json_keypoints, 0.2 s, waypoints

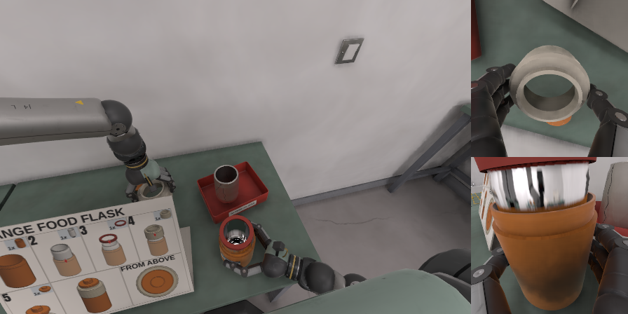R 328 -76 63, 61 79 -9, 79 -61 0, 94, tips 0 -58 146, 23 53 146, 0 54 146, -23 54 146. L 548 157 102, 0 0 -100, -34 94 0, 98, tips 0 58 145, 23 -53 147, 0 -57 146, -23 -52 147. Base. Camera 131 -20 658, 66 -17 -73, -25 -97 0
{"right": {"points": [255.0, -170.4, 73.5, 282.8, -40.8, 63.2, 373.2, -110.6, 63.1], "thumb": [0.0, -58.3, 145.5], "index": [23.0, 53.3, 146.2], "middle": [0.0, 53.6, 146.0], "ring": [-23.0, 53.9, 146.1]}, "left": {"points": [548.3, 156.5, 221.7, 527.9, 211.9, 101.8, 568.4, 101.3, 101.7], "thumb": [0.0, 58.2, 145.3], "index": [23.0, -52.6, 147.1], "middle": [0.0, -57.3, 146.2], "ring": [-23.0, -52.5, 146.9]}, "base": [0.0, 0.0, 0.000]}

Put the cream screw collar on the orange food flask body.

{"right": {"points": [254.8, -170.8, 73.6, 288.1, -45.5, 63.5, 367.5, -106.8, 63.3], "thumb": [0.0, -24.3, 143.6], "index": [23.0, 35.3, 146.2], "middle": [0.0, 35.1, 145.9], "ring": [-23.0, 32.9, 146.1]}, "left": {"points": [522.6, 47.1, 321.7, 498.5, 96.1, 203.2, 543.5, 3.9, 200.3], "thumb": [0.0, 36.2, 146.2], "index": [23.0, -43.5, 147.2], "middle": [0.0, -39.3, 147.2], "ring": [-23.0, -42.5, 147.9]}, "base": [0.7, -0.4, -0.001]}
